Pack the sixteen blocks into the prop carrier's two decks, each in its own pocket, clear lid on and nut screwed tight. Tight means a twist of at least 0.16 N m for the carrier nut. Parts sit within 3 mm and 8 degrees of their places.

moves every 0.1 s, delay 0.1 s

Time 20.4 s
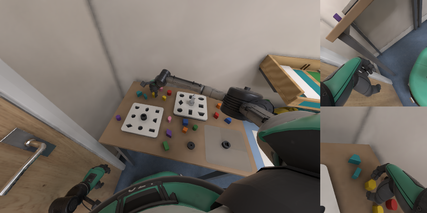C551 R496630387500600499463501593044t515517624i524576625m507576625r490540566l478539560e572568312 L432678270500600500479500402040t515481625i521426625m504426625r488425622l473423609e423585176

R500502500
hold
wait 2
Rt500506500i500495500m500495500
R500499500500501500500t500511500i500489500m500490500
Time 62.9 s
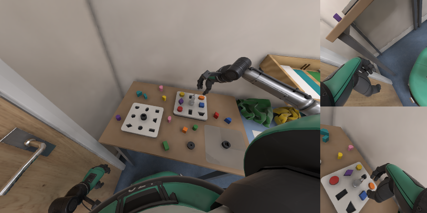C551 R562600360500600501475499597034t515522624i524571625m506572625r490541564l478539559e622556272 L432678270500600500479500402040t515481625i521426625m504426625r488425622l473423609e423585176

R465500453499466501500
R466505454499466501500r500499501
R466509454499466500500
R466512454499466500500
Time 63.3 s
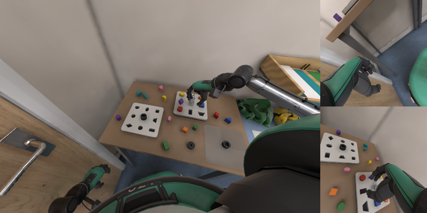C551 R547600340500600500431500573034t515522624i524571625m506572625r490540566l478539559e624558264 L432678270500600500479500402040t515481625i521426625m504426625r488425622l473423609e423585176

R466514454499466500500
R466516455499467500500
R467518455499467501500
R468520456499468501500e492507517
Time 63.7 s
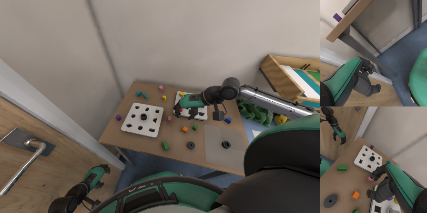C551 R532606321501600500405501531034t515522624i524571625m506572625r490540566l478539559e624555267 L432678270500600500479500402040t515481625i521426625m504426625r488425622l473423609e423585176

R469522456499469501500e484532511
R469523458499470501500
R471525461499472500500
R479524472500479500500
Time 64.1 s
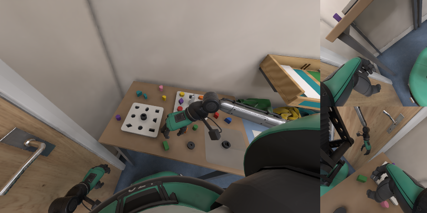C551 R519615302501600499401501485034t515522624i524571625m506572625r490540566l478539559e619565272 L432677270500600500479500402040t515481625i521426625m504426625r488425622l473423609e423585176

R488521484500488501500
R495512493
R499504498500499500500
hold
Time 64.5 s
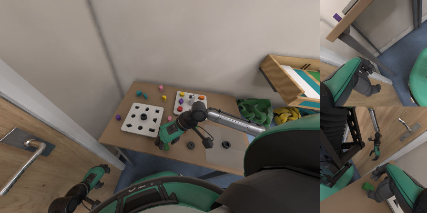C551 R514623296500600499405500469034t515522624i524571625m506572625r490540566l478539559e612574273 L432677270500600500479500402040t515481625i521426625m504426625r488425622l473423609e423585175

R500500500
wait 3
R499505501
R498510501
R498514501
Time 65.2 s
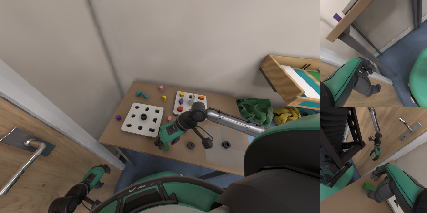C551 R514624296501600499405500469034t515522624i524571625m506572625r490540566l478539559e612575273 L432677270500600500479500402040t515481625i521426625m504426625r488425622l473423609e423585176

R498515501
R499512500
R500508500
R501505500
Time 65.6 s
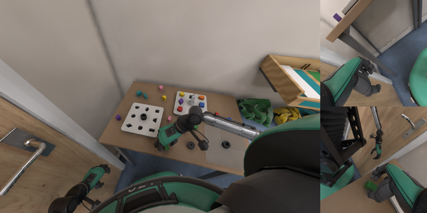C551 R513629296501600499405500469034t515522624i524571625m506572625r490540566l478539559e611577272 L432677270500600500479500402040t515481625i521426625m504426625r488425622l473423609e423585175

hold
R500500500
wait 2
Rt500506500i500494500m500494500
R500500500500501500500t500511500i500489500m500489500
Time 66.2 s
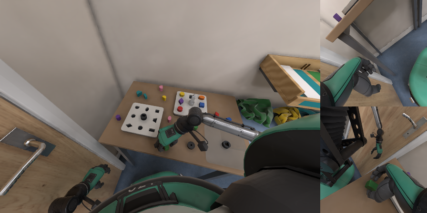C551 R514631296501600499405500469034t515522624i524571625m506572625r490540566l478539559e611577271 L432677270500600500479500402040t515481625i521426625m504426625r488425622l473423609e423585175

R500500500500500500500t500511498i499495499m500495498r500500499l501500499
Rt499500500i500499500m500499500r500501500l501500500
Rt500501499i500498499m500498499
Rt501517495i499488497m500489497r500500499l500500499
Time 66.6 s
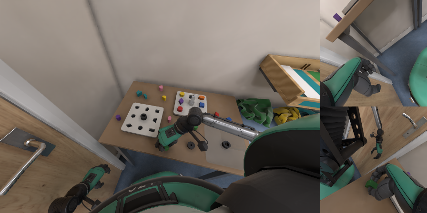C551 R514631296501600499405500469020t515530624i523565625m506565625r490540566l479539559e611577271 L432677270500600500479500402040t515481625i521426625m504426625r488425622l473423609e423585175

R500498500t504535485i497481493m499481492r500500497l500500497
R501496501t505541479i497479492m499480490
R503486504500501500500r500500497
R507477510500503500500i497479491m499480490r500500497l501500498
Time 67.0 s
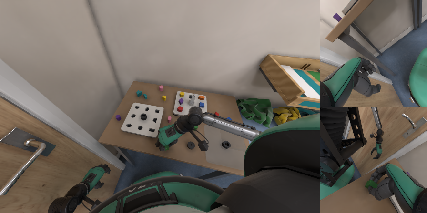C551 R514630297501600499405500470014t515532623i524562625m506562624r490540563l479540557e611577272 L432677270500600500479500402040t515481625i521426625m504426625r488425622l473423609e423585176

R517475523500507500500t505538480i496480491m499481490l501501498
R527477536500511500500t504533484i497482493m501483492r500500497l500501498
R533483543499513500500t503530487i499483494m504487494r500500497l500500498
R534488545500513500500t501526489i499486495m501488495l500500498
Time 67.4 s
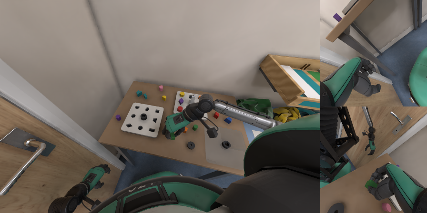C551 R523619308500600499402500482014t517532624i523562625m506561624r490540560l479540554e616568273 L432677270500600500479500402040t515481625i521426625m504426625r488425622l473423609e423585176

R535492546500514500500t500523491i498488496m500490496r500501497l500501498
R535495546500514500500t499519493i498489496m500491496l500501498e506486498
R535498546500514500500t499516494i498491497m500492496
R535500545500514499500t499515495m500492497r499501499l500501499
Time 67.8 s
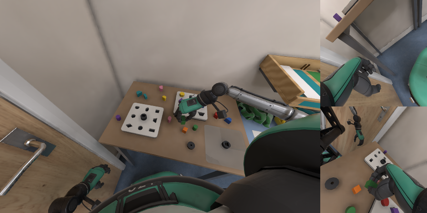C551 R538617328500600498400500502015t516532624i524562625m506562625r490541557l479541552e621559273 L432678270500600500479500402040t515481625i521426625m504426625r488425622l473423609e423585176

R533504542500513499500t500518494i499490497m500491496
R529507538501512500500t501525491i498487496m499488495r500502499
R520513526501508500500t503529488i498486495m499486494
R510515513501504499500i498486495
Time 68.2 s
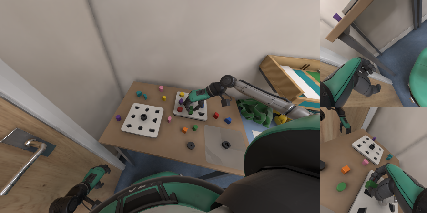C551 R551619345499600498402499521015t514532624i523561625m506562625r490542556l478542551e620560274 L432678270500600500479500402040t515481625i521426625m504426625r488425622l473423609e423585176

R503511505i498485494m500485493
Rt503528489i498485495m500485494
Rt503526490i498486495m500486494
Rt503525491i498487496m499487495
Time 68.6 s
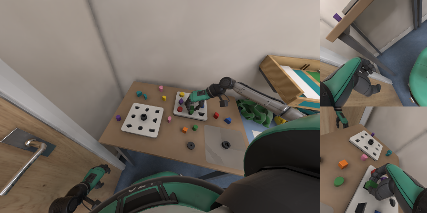C551 R553623347500600499403500523014t514532624i524561625m507562625r490543556l478542551e619563274 L432678270500600500479500402040t515481625i521426625m504426625r488425622l473423609e423585176

Rt502522492i498489496m499489495
Rt502519494i498491497m499490496
Rt502516495i498492497m499492496
Rt502514496i498493498m499492497
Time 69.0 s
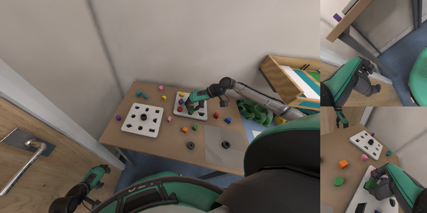C551 R553623347500600499403500523015t514531624i524561625m507562625r490543556l478542551e619563274 L432678270500600500479500402040t515481625i521426625m504426625r488425622l473423609e423585176

Rt502513496i498494498m499493497
Rt502517495i499493498m500492497
R500500500500501500500t502520494i499491497m500491497
R500500501501503501500t502522493i499489497m500490496
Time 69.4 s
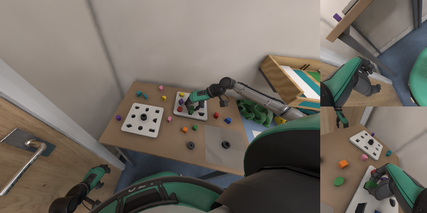C551 R552623347500600499403500523015t515531624i524561625m506562625r490543556l478542551e619563274 L432678270500600500479500402040t515481625i521426625m504426625r488425622l473423609e423585176

R499501501502504501500i498489496
R499503501502504501500t502519494i498490497
R500504501502504501500t502516495i498492497m499491496
R500505500t502514496m499492497
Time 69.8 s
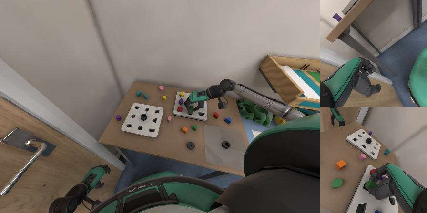C551 R552624348499600501404498528015t515531624i524561626m506562625r490543556l478542551e619563273 L432678270500600500479500402040t515481625i521426625m504426625r488425622l473423609e423585176

R500506500t502513496i499493498m500493497
R500507500t501513496i499493498m500494497
R500507500
R500507500
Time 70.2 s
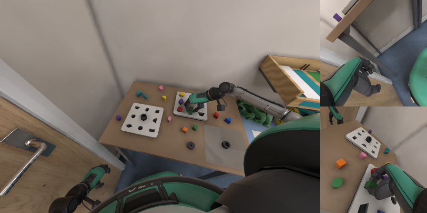C551 R552627348498600502404498529015t515531624i524561626m506562625r490543556l478542551e619564272 L432678270500600500479500402040t515481625i521426625m504426625r488425622l473423609e423585176

R500507500t501515495i499492497m500493497
R500505500t502518494i499491497m500491497
R500503501t502521493i498490497m499491497
Rt502525491i498489496m499489496
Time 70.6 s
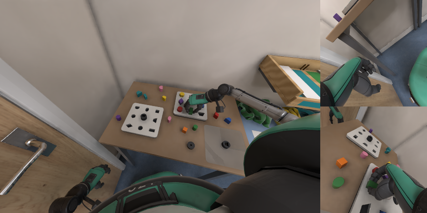C551 R552629348498600502404498529015t515531624i524561625m507562625r490543556l478542551e618565272 L432678270500600500479500402040t515481625i521426625m504426625r488425622l473423609e423585176

Rt503524491
Rt502522492i498489496m500489495
Rt502521493i498490497m499490496
R500500500t502515495i499493497m499493497
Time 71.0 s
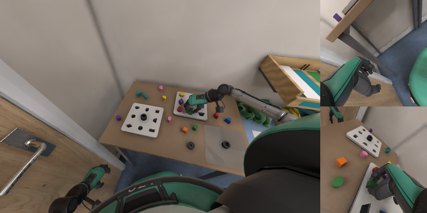C551 R552629348498600502404498529015t515531624i523561625m507562625r490543556l478542551e618565272 L432678270500600500479500402040t515481625i521426625m504426625r488425622l473423609e423585176

Rt501505499i500497499m500497499
R500500500500501500500t500499500i501500500m501500500
Rt500499500i500501500m500501500
R500500500500499500500t500499500i500502500m500502500
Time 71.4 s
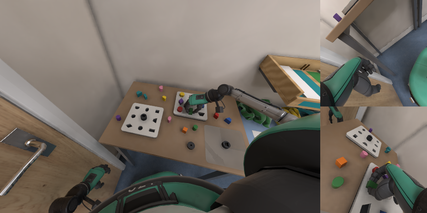C551 R552629348498600502405498530018t515529624i524562625m507562626r490543556l478542551e618565272 L432678270500600500479500402040t515481625i521426625m504426625r488425622l473423609e423585176

Rt500499500i500503500m500503500
R500498500t500495500i500507500m500506500r500499501l500499501
R499488501t500490500i500511500m500510500r500499502l500500503
R494478503500501500500t500492500r500498506l500499504
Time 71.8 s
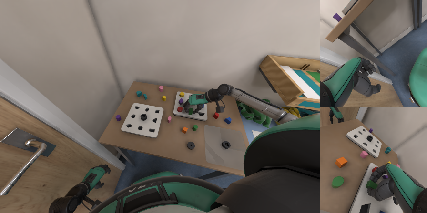C551 R552629348498600502404498529026t515526624i524567625m507567626r490542556l478542551e618565272 L432678270500600500479500402040t515481625i521426625m504426625r488425622l473423609e423585176

R479477510500504500500t500495500r500499504l501497504
R463482518500506500500r500497504l501498505
R451487524499507500500r500498503l500500503
R446490527499508500500r500499503l500500503
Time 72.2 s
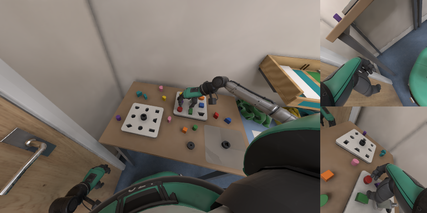C551 R541620354499600502406498535039t515519624i524574625m507574626r491540562l479539557e615567278 L432678270500600500479500402040t515481625i521426625m504426625r488425622l473423609e423585176

R445493528500509500500
R444495527500509500500r500500502
R444497526500509500500r500500502
R444498527500509500500r500501501
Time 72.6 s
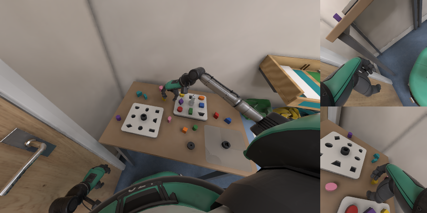C551 R517617366499600500411499547040t515519624i524574625m507574626r491539565l478539559e597578292 L432678270500600500479500402040t515481625i521426625m504426625r488425622l473423609e423585176

R444499527500509500500r500501501
R444501527500509500500
R445503527501509500500
R445504527501508500500
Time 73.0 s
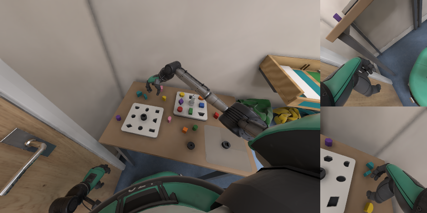C551 R493617377500600498418501558040t515519624i524574625m507574626r491540566l479539559e574580304 L432678270500600500479500402040t515481625i521426625m504426625r488425622l473423609e423585176

R447506526501508500500
R452509523500508500500
R466513516500506500500
R481516508501503500500
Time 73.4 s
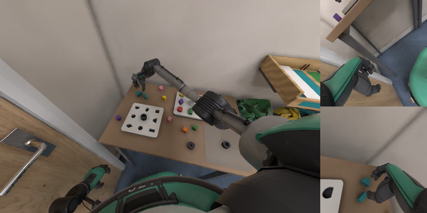C551 R471620388500600497425502567040t515519624i524574625m507574626r491540566l479539559e548573311 L432678270500600500479500402040t515481625i521426625m504426625r488425622l473423609e423585176

R493512504
R499505502501501501500
R501502500
hold
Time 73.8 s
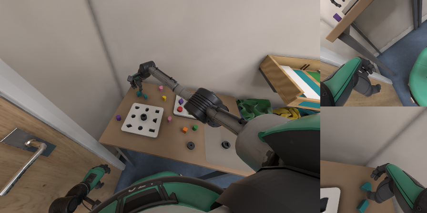C551 R468623390500600498427501568040t515519624i524574625m507574626r491540566l479539559e541570311 L432678270500600500479500402040t515481625i521426625m504426625r488425622l473423609e423585176

hold
hold
hold
R499505501
R499510501
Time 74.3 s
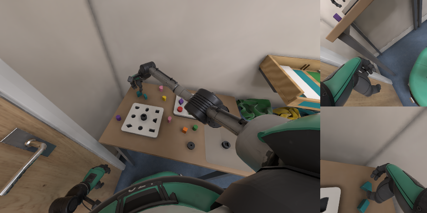C551 R468624390500600499427501568040t515519624i524574625m507574626r491540566l479539559e541571311 L432678270500600500479500402040t515481625i521426625m504426625r488425622l473423609e423585176

R499514501
R500515501
R500512500
R500508500
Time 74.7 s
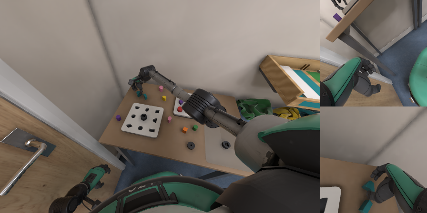C551 R468629390500600498427501568040t515519624i524574625m507574626r491540566l479539559e538570310 L432678270500600500479500402040t515481625i521426625m504426625r488425622l473423609e423585176

R500505500
R500502500
hold
hold
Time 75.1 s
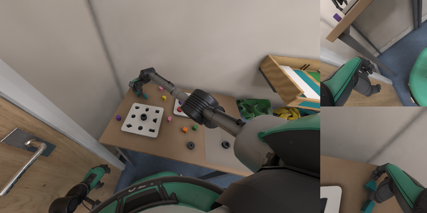C551 R467632390500600499427501568040t515519624i524574625m507574626r491540566l479539559e537570310 L432678270500600500479500402040t515481625i521426625m504426625r488425622l473423609e423585176

hold
Rt500506500i500494500m500494500
R500500500500501500500t500511500i500489500
Rt500505500i500495500m500494500
R500499500500499500500t500505500i500495500m500494500
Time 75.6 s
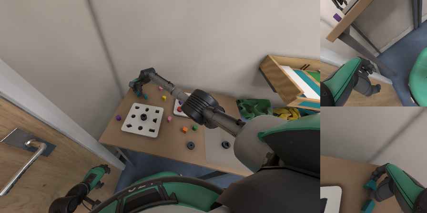C551 R468632390500600499427501569027t515526625i524567626m507569626r491540566l479539559e537570310 L432678270500600500479500402040t515481625i521426625m504426625r488425622l473423609e423585176

Rt501507498i499496499m500496498
Rt503525491i498486496m499488495r499500498l500500498
R500499500t505539482i497480492m499482491r500500497l501500497
R501496499i497479492m499482492
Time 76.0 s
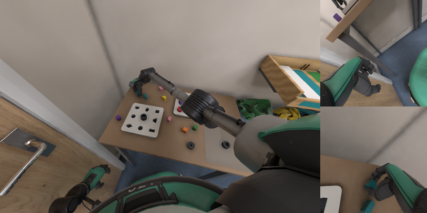C551 R468632390500600499427501568020t515530624i524565625m506565625r490540565l478539558e537570310 L432678270500600500479500402040t515481625i521426625m504426625r488425622l473423609e423585176

R505483498500498500500t504536483m499482492r500500497l501501497
R511472496500494500500t503529488i497483494m499485494r500500497
R524468490500485500500t501522492i498486496m499489496l500500498
R538471484500477500500t501518494i499494499m500489496r500500497l500500498
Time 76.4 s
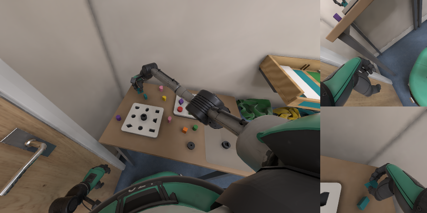C551 R471623389500600499422500563015t516533623i523559624m506566625r490540561l479540555e543572310 L432678270500600500479500402040t515481625i521426625m504426625r488425622l473423609e423585176

R547476480499473500500t500516495i499497499m500490496l500500498
R550481479499471500500t500513496i499498499m500491497r500501497l500501498
R552486478499469500500t500509498i499500500m500493498l500501498
R552489478499469500500t499506498i500501500m501494498
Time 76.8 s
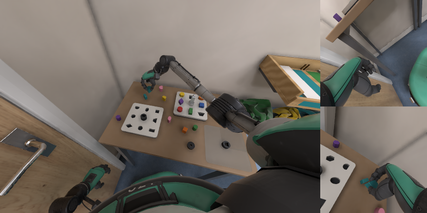C551 R491614380500600500404500527016t515532623i523560624m505567625r491540558l479540552e561575310 L432678270500600500479500402040t515481625i521426625m504426625r488425622l473423609e423585176

R552491478498469500500m501492497r499501499l500501499
R552493478498469500500i500499500r499501499
R553495478499469500500t499509497i500498499m500491496
R553497478499468499500t500515496i499495499m499489496r500501499
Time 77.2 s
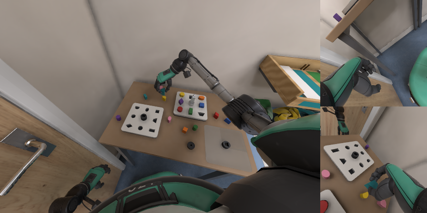C551 R513610371500600500402500482018t515530624i524561625m507566625r490541557l478542551e575574308 L432678270500600500479500402040t515481625i521426625m504426625r488425622l473423609e423585176

R552499477498468499500t500517494m499488495r500502499
R552500477498469500500t501520493i499494498m499487495e523490496
R553501478499469500500t501518494i499495498e527486496
R553503478499469499500t500516495m500488495e529480496
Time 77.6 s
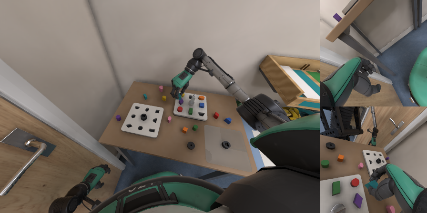C551 R536610361500600500420500440016t515532623i523560624m506566625r490543556l478542551e586571305 L432678270500600500479500402040t515481625i521426625m504426625r488425622l473423609e423585176

R553505478499469499500t500515495i499497499e529477495
R552508478499469500500t500514496m500489496e528475494
R550514478498470500500t500513496i500498500e525480491
R546519480499473500500e520486490
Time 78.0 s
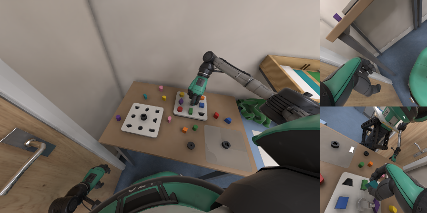C551 R558613352500600500455500411017t515531623i523560624m506566625r490543556l478542551e599561302 L432678270500600500479500402040t515481625i521426625m504426625r488425622l473423609e423585176

R532523486499481500500t500512496m500490496e512491493
R517523493499490499500t499511497i499499499m500492497
R507516497t499509497i500500499m500493497
Rt499508498
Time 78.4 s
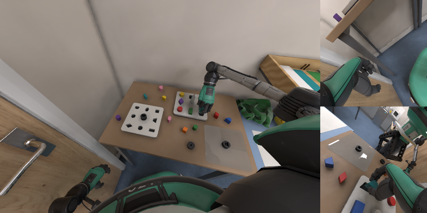C551 R569622346500600499477499403017t515531623i523560624m506567625r490543556l478542551e605557299 L432678270500600500479500402040t515481625i521426625m504426625r488425622l473423609e423585176

R500500500500500500500t500511497i500498500m500490496
Rt501517495i499495499m499487495
R500500500t501520493i499494498m499485494
Ri499494498
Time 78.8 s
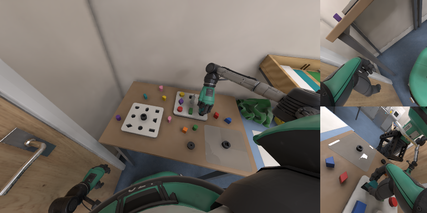C551 R570623346501600499477499403016t514532623i524560624m506567625r490543556l478542551e604558299 L432678270500600500479500402040t515481625i521426625m504426625r488425622l473423609e423585176

Rt500517495i499495499m500486495
Rt499510497i499500500m500489496
Rt499509498m500490497
Rt499508498i500501500m500492497
